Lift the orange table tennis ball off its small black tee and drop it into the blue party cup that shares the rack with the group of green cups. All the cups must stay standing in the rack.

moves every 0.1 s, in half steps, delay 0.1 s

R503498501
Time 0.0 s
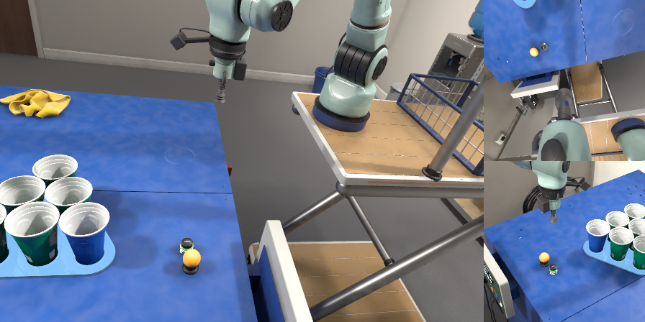C536 R499579411500600500483500599040e563476454

R500506494
R498518484
R497534467
R494550449
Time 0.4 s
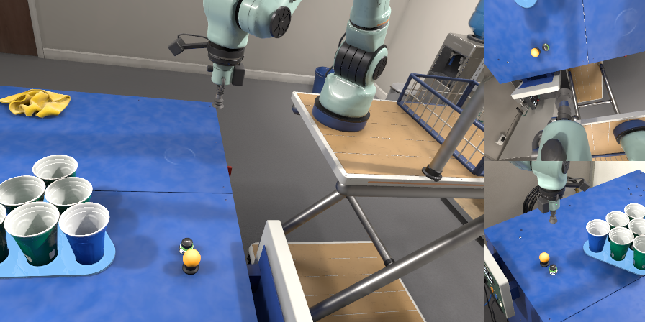C536 R499583408500600500484500599040e562477452

R493564439
R495574440
R497580444
R497580446
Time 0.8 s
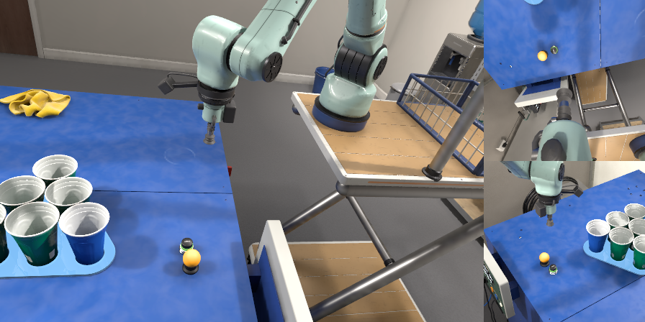C536 R497601393501600500484500599040e553489437

R497582450
R493582458
R490584461
R492588460
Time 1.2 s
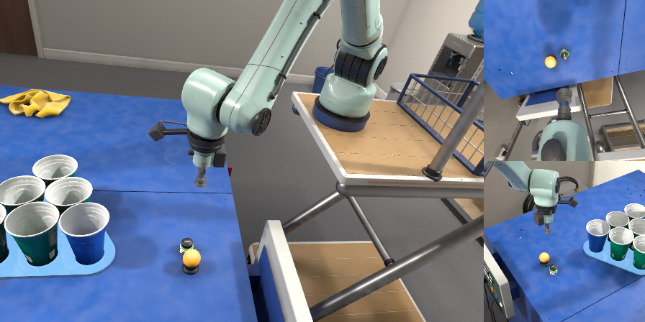C536 R495617384501600501484500599040e547499427

R495588463
R497586469
R500570477
R501548485
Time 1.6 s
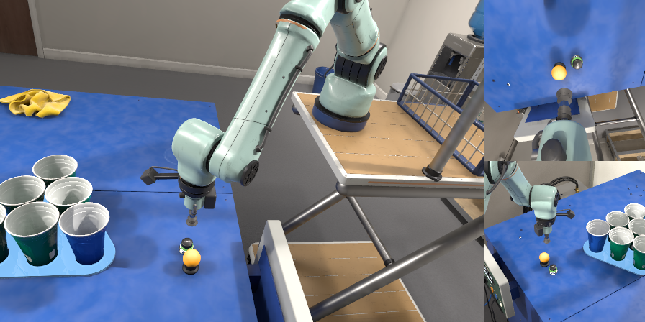C536 R494639375501600501484500599040e541518415

R502524493
R503506497
hold
hold
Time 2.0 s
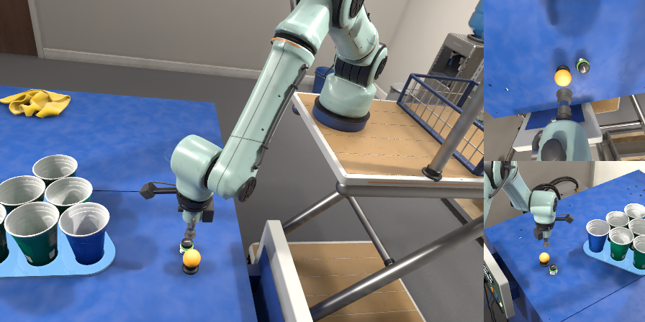C536 R494642374500600500484500599040e541521413

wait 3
R503496503
hold
R501496504
hold
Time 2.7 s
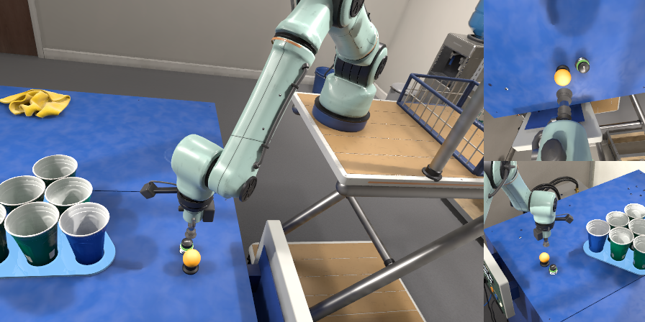C536 R494642374500600500484500599040e541521413

hold
R508508497500500500460
R513522495
R513534495
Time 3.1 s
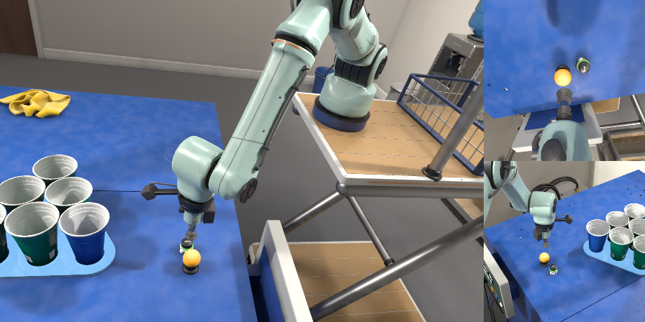C536 R495644374500600500483500599040e541521413

R509540495
R507538495
R504532499
R503524503
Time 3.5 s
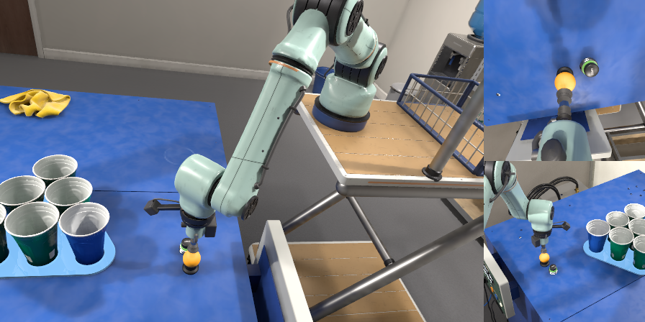C536 R496653373500600500484500599000e540528410

R503516503
R503508501
hold
hold
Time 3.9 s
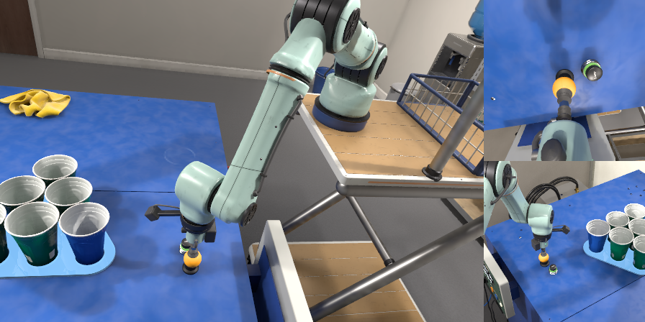C536 R497656373500600500483500599000e540531409

R499482503
R497462503
R492440503
R484424504
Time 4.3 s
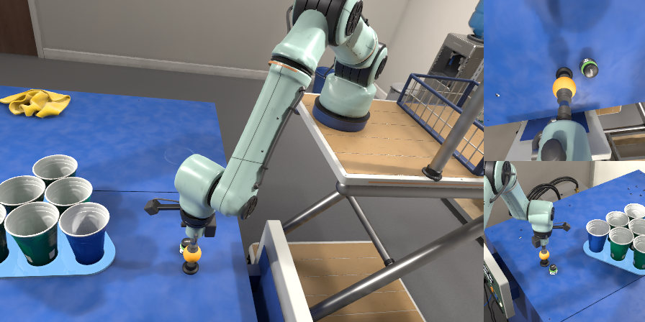C536 R496649373500600500484500599000e540525411

R474414503
R465418502
R468440501
R477462502
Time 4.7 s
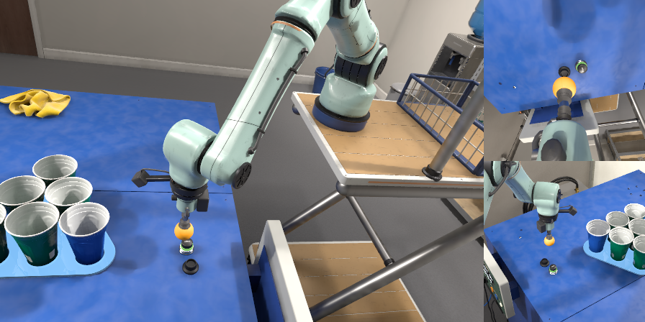C536 R489633373500600500484500599000e540518416

R490480502
hold
hold
hold
hold
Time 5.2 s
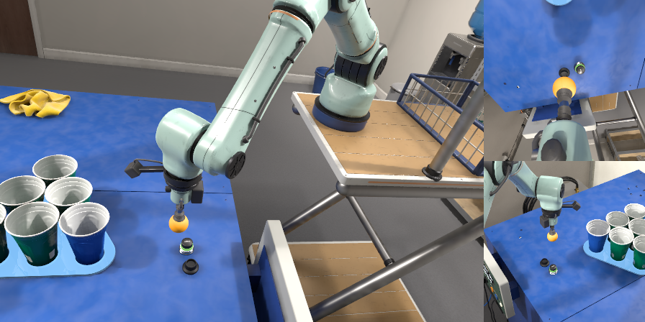C536 R487630374500600500484500599000e540516418

R502500499
hold
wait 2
R485494501
R465488502
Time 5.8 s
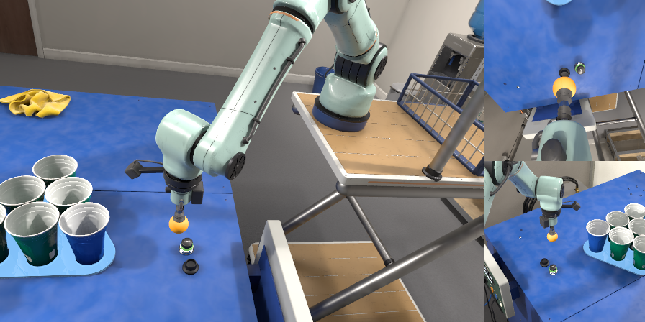C536 R487630374500600500484500599000e540516418

R440482505
R420476504
R405476503
R394478500
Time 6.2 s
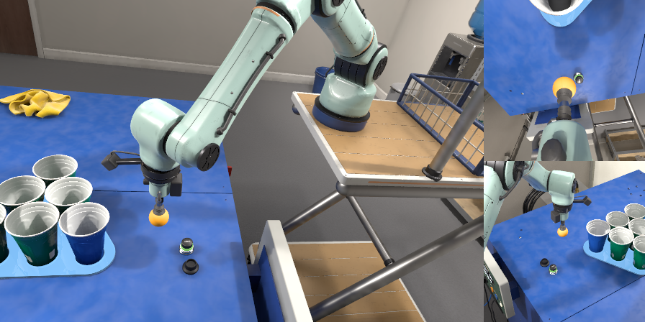C536 R472626374500600500483500599000e530523421

R392486501
R396494502
R410508503
R426526501
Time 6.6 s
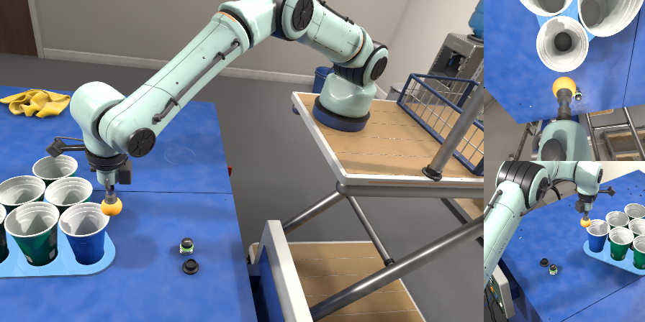C536 R451624374501600500484500599000e521535423

R452544503
R477556502
R494554500
R500550500
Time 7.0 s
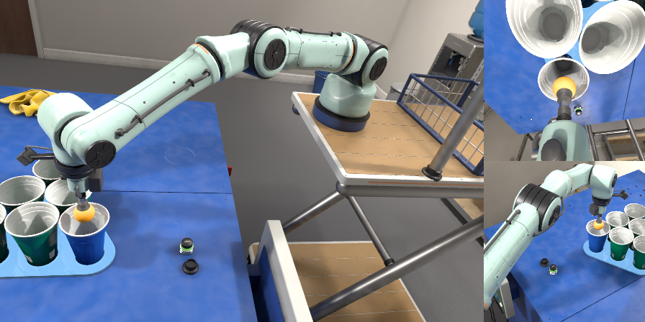C536 R439633374501600500484500599000e515555423

R502540499
R504530499
R504516499
hold
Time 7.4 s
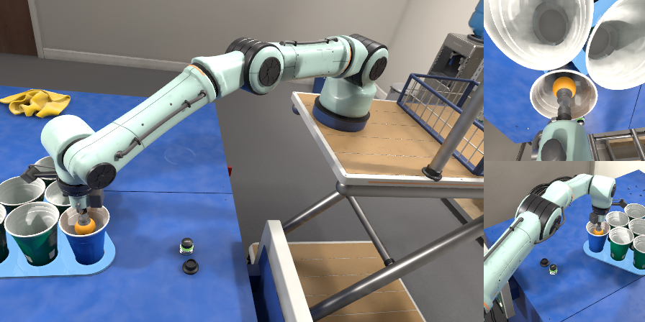C536 R439643374500600500483500599000e514563422

hold
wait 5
R502496499500500500530
hold
hold
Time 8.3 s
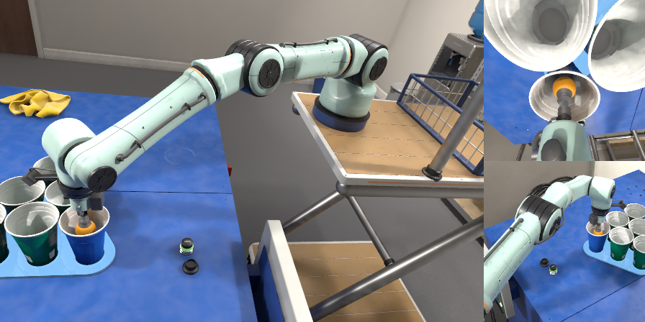C536 R439643374500600500483500599000e514564422

R501498502
hold
hold
hold
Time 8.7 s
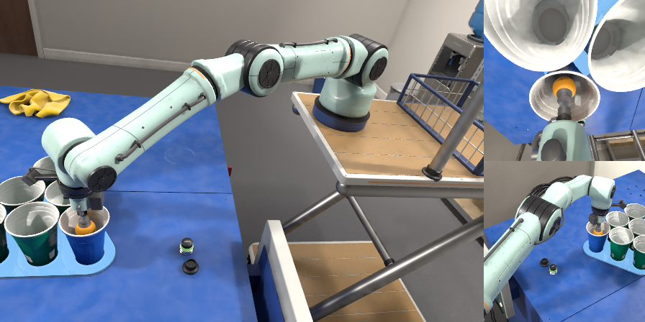C536 R439643374500600500483500599040e514564422

hold
R503490501
R505478502
R505458502
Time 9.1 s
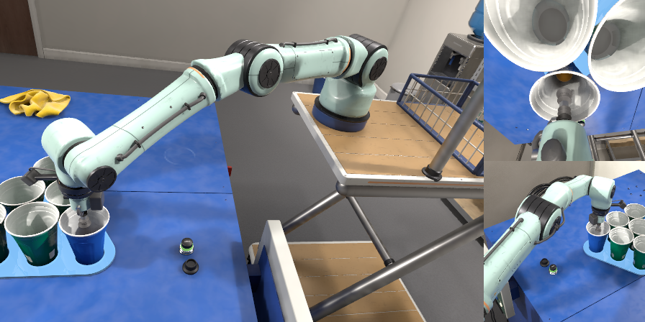C536 R439643374500600500483500599040e514563422

R504436505
R502418506
R504408505
R509410507
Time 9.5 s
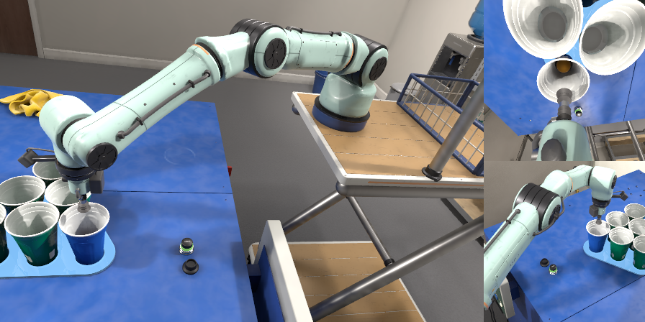C536 R439628375500600500483500599040e516548424

R510416511
R509432512
R509452507
R508472504
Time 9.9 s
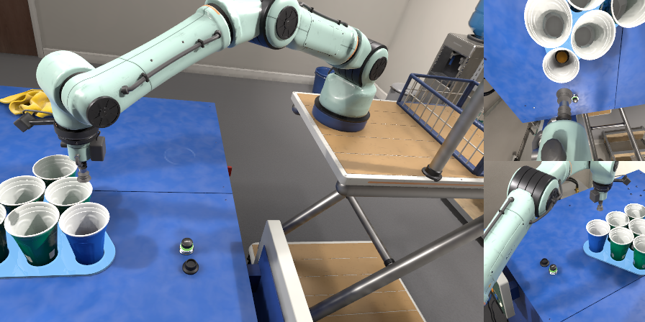C536 R441613376500600500484500599040e517538426

R504486501
hold
hold
hold
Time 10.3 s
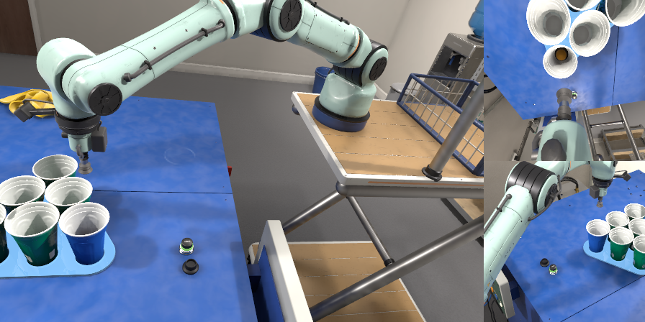C536 R442609377500600500484500599040e518535426

hold
hold
hold
hold
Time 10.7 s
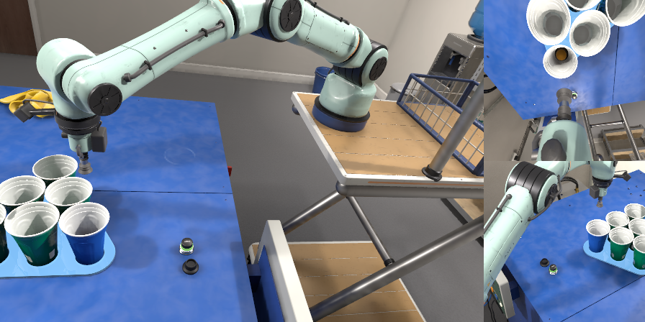C536 R442609377500600500484500599040e518535426

hold
hold
hold
hold
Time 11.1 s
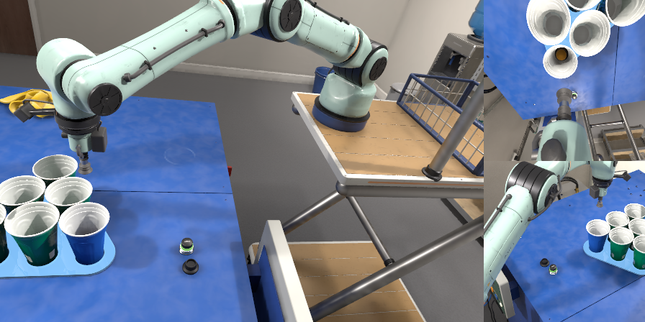C536 R442609377500600500484500599040e518535426

done
